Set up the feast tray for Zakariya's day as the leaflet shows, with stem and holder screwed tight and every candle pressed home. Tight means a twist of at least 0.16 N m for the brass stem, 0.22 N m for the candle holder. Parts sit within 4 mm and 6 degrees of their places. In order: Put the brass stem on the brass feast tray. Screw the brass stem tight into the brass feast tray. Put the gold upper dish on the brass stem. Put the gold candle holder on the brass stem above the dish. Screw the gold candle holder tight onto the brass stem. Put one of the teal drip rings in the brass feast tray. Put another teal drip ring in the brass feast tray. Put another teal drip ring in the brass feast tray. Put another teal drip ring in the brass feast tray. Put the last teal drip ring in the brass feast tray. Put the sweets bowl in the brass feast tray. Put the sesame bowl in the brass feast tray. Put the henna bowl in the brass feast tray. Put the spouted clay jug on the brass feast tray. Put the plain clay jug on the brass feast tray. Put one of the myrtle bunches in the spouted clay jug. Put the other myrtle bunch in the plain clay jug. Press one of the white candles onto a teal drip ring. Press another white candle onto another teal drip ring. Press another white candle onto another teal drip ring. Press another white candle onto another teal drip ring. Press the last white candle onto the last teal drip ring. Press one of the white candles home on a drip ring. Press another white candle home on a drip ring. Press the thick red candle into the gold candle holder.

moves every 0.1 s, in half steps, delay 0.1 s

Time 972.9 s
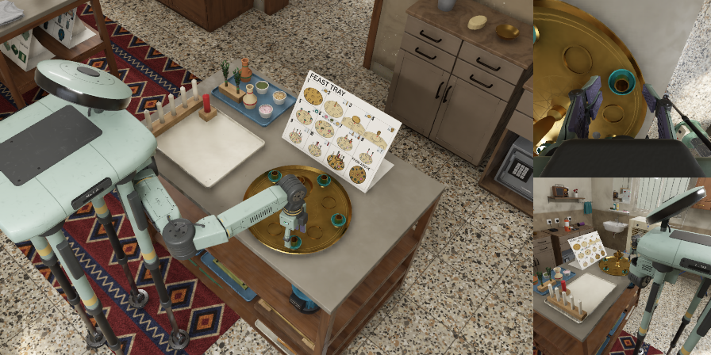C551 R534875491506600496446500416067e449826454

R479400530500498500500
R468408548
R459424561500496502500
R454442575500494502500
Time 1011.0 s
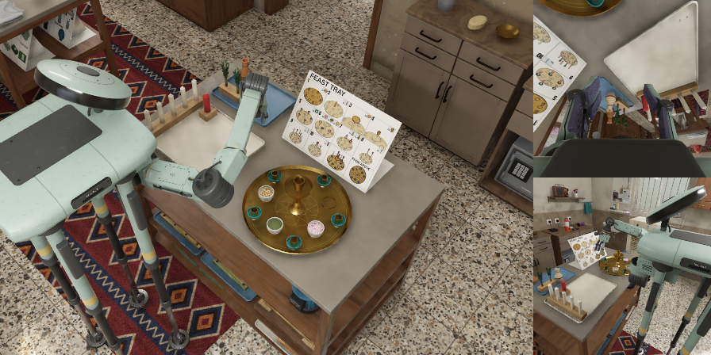C551 R497832586492593535403500477070e473802484

R481498609502508500500e545502586
R483500607504508500500e539502587
R486502605504508498500e539514591
R487502609504508498500e532508597
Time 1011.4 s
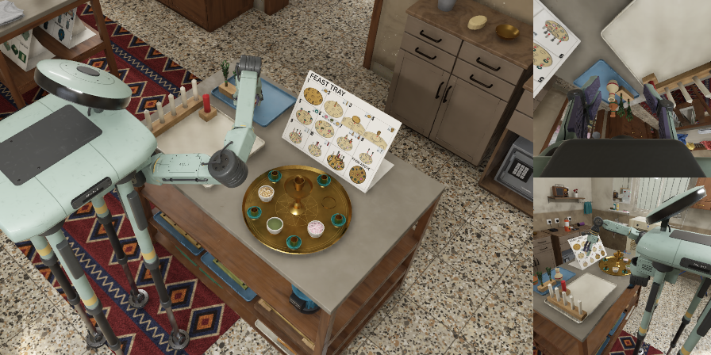C551 R493831610493593536401499483070e483801502

R489504609502508500500e518494596
R489504607502508498500e510490595
R489504607504506498500e514514599
R491506608504506498500e508514601
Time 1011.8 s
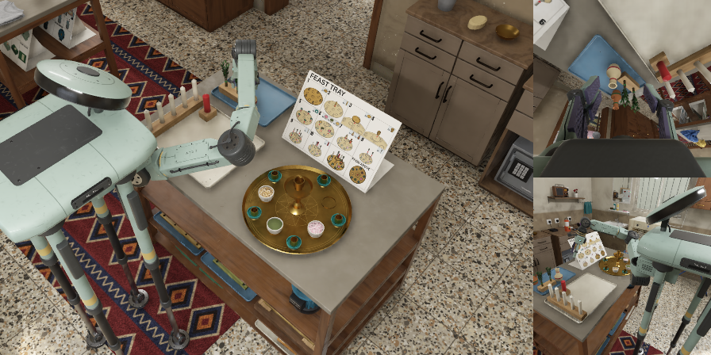C551 R490832633495592538401500489070e488801524

R493508606502508500500e498508598
R493508608502508498500e488498599
R495510608502508498500
R497512608504508498500
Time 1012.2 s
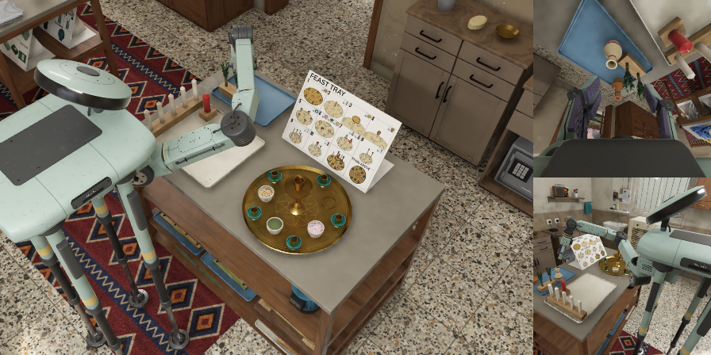C551 R488833657497592539400499493070e488803546

R499514606504508498500
R501520606502508498500
R503524607500508498500
R504530603500508498500
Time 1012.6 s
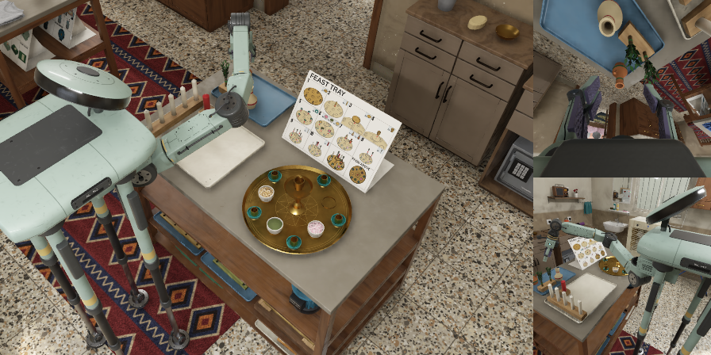C551 R487836680499592540400499499070e481804569

R506538599502508498500
R507552589
R508562573502504496500
R508564547
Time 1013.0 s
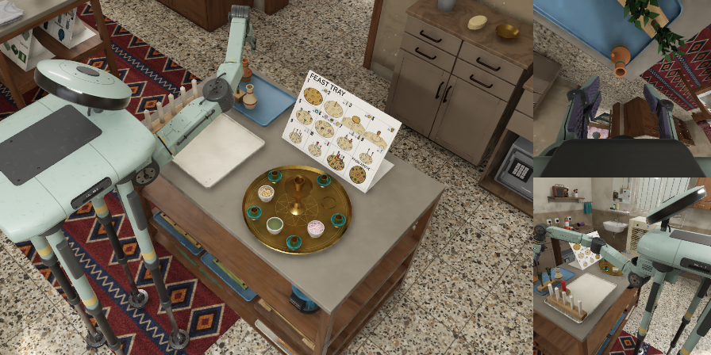C551 R487845701500592540400499503070e468810591

R506558523
R507546507
R504528500
R504512500
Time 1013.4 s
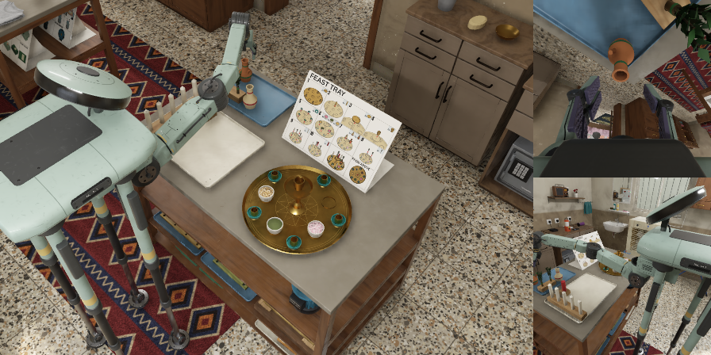C551 R488857708502592540400500505070e464816597

R502506500
R500502500
hold
hold
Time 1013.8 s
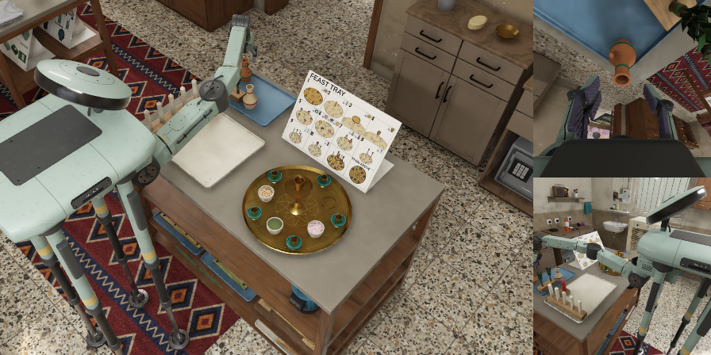C551 R488859708502591540400500505070e465817596

hold
R500520500
R500542500
R500566500
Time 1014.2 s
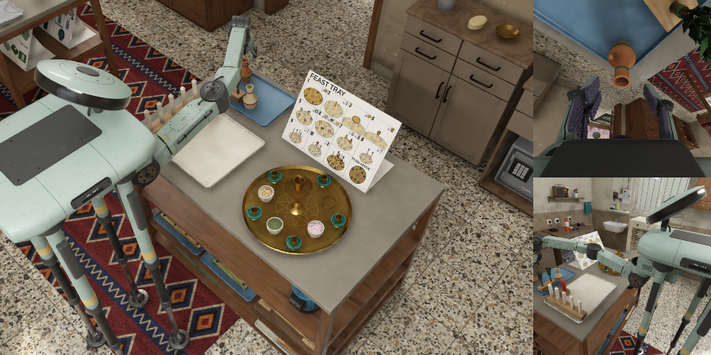C551 R488861708502591540400501505070e466818596

R500576500
R502576498
R500564500
R500544500
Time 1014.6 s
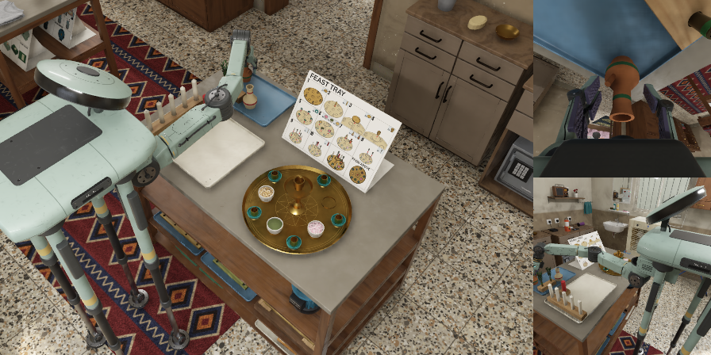C551 R488877708502592540400500505070e469825594

R500528500
R500514498
hold
hold
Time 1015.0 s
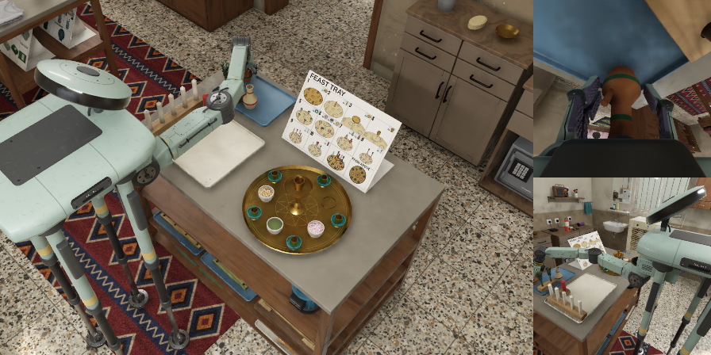C551 R488882707502591540400500505070e470828594

hold
hold
R500498502500500500479
hold
R500500500
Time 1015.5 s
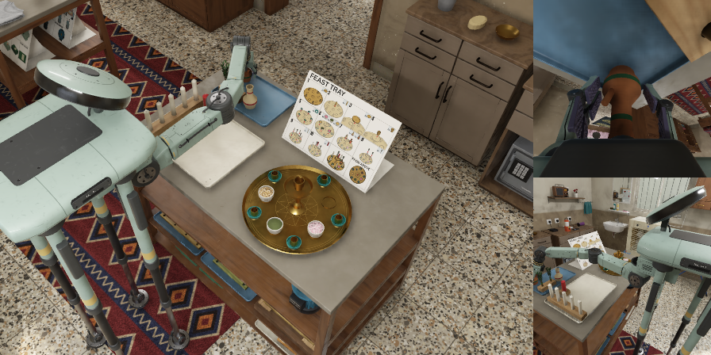C551 R488882708502591540400500505067e470828594

hold
hold
hold
R500498500
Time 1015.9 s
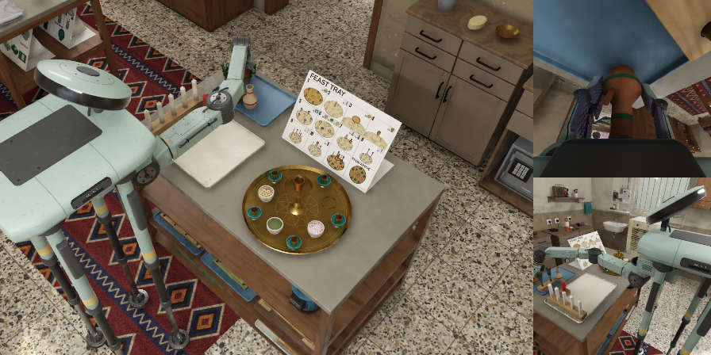C551 R488882708502591541400500505058e470828594

R500480500
R500456500
R500424500
R500404496
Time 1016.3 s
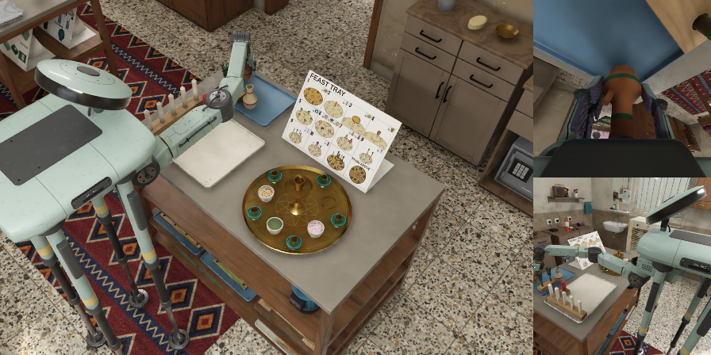C551 R488876708502591540400500505058e469826594

R505392490
R507390485500498502500
R512396473
R517400461500498500500
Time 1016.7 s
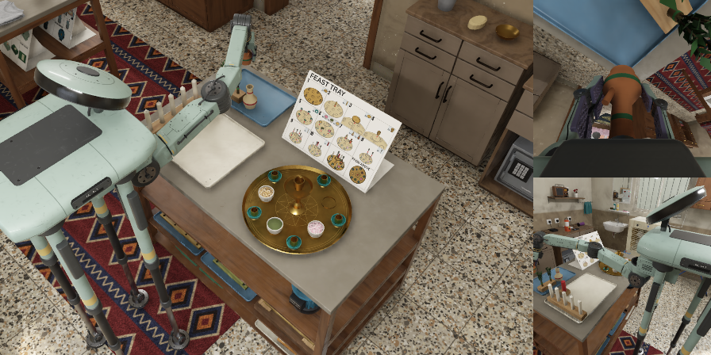C551 R489853705501591541400500504058e467816594

R527410444
R534422430500496500500
R539440419
R541454413500496502500
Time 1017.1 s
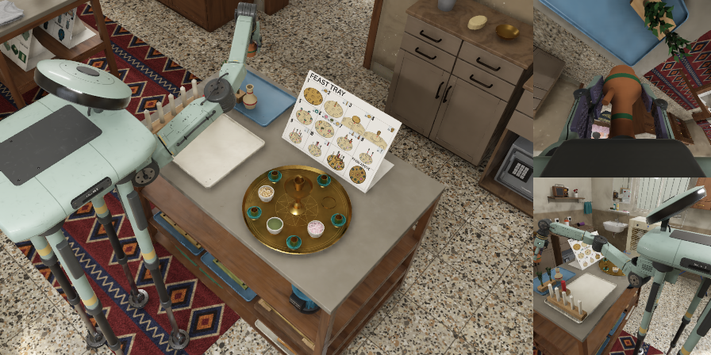C551 R495835692501591541400500502058e471806585

R546466405498496502500
R546476403498494502500
R546486403500494500500
R548492400500494500500
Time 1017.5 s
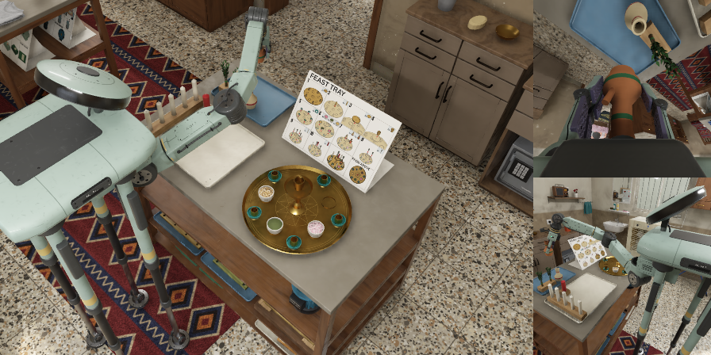C551 R504828672500591541400500499058e481803568

R546498399
R546504399498496502500
R548508400498494502500
R548508402
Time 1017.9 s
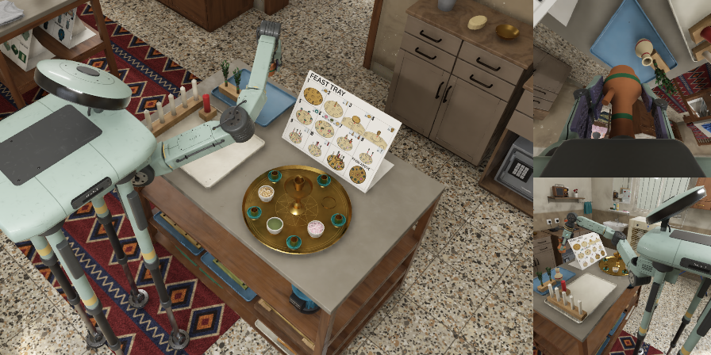C551 R514828651499591541400500496058e488803548

R548510400500496500500
R546512403500494500500
R546516403
R546516401498496502500
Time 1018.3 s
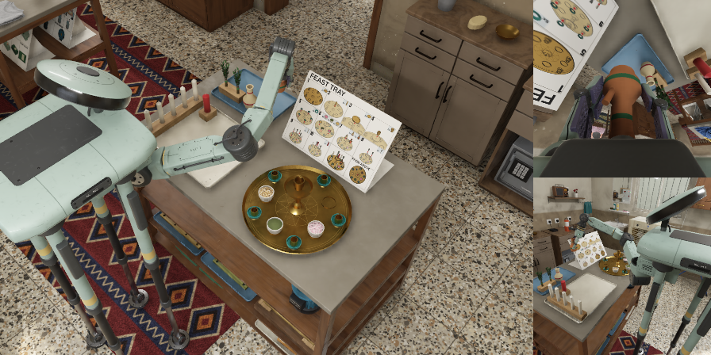C551 R524830629497591541400501492058e490807530

R546516403500494502500
R548518402500494500500
R546520403
R546520401498496500500
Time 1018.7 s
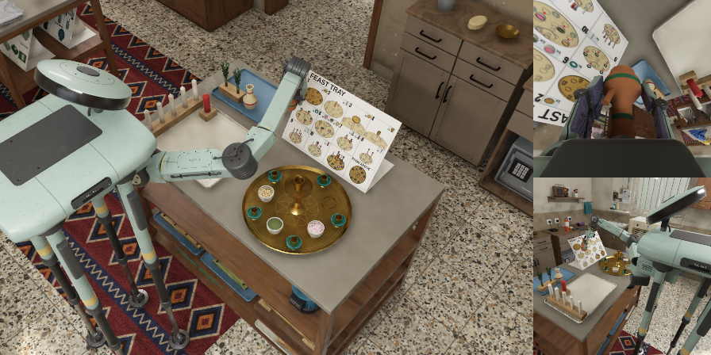C551 R534834608495591541401500488058e490811516

R546520401
R546522403500496500500
R544522405500496500500
R544524403498496500500
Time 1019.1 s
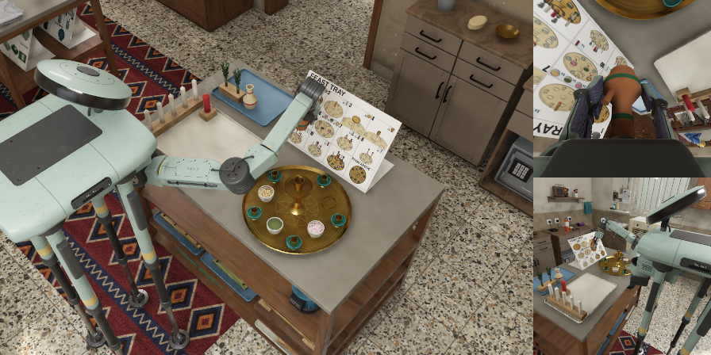C551 R544839587494591541401500485058e488816504

R546526403498496500500
R544528407500494500500
R544532405
R544536405498496500500
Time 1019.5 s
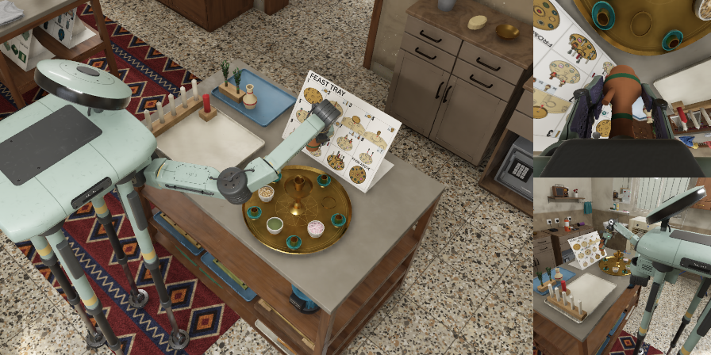C551 R554845567492591540402500482058e487819498

R543538409498496500500
R541542413500496500500
R541552417
R536564421498498498500
